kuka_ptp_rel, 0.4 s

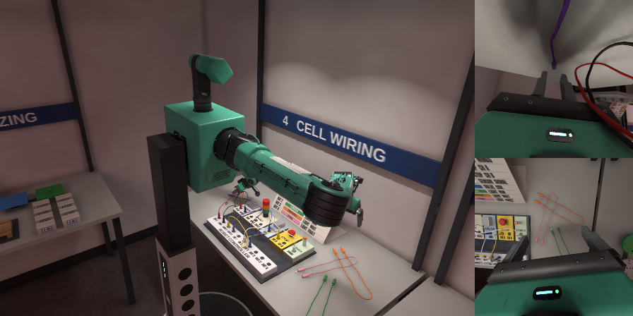R joints 72 95 -92 127 70 -54 25, 434 -456 337, 34 8 -94, 22 -98 0, 110. L joints 51 37 -103 85 47 -99 -11, 443 362 56, -18 68 -71, -97 -25 1, 27. Torso joints 879. Base. Camera -509 -1103 1089, 50 76 -42, 83 -55 -1

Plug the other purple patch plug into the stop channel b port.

R: PTP_REL {A1 0.00, A2 -0.04, A3 0.00, A4 -0.05, A5 0.02, A6 0.00, A7 -0.02}
L: PTP_REL {A1 -0.20, A2 -0.22, A3 -0.18, A4 -0.69, A5 -0.34, A6 0.40, A7 -0.29}
